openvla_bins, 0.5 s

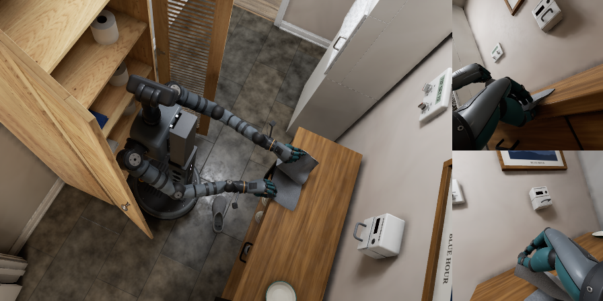R 364 16 1604, 91 14 39, 25 56 -79, 0, tips 21 35 126, 18 52 126, 6 45 62, -10 43 56, -22 42 51. L 226 222 1668, 74 39 56, -68 37 64, 17, tips 15 -31 125, 21 -62 126, 4 -64 126, -13 -64 122, -27 -63 109. Camera 2402, 13 -37 -92

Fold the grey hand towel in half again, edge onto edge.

128 128 128 128 128 128 0 128 128 128 128 128 128 128 128 128 128 128 128 128 128 128 131 126 124 128 128 128 0 128 123 128 127 134 128 128 134 128 128 134 128 128 133 128
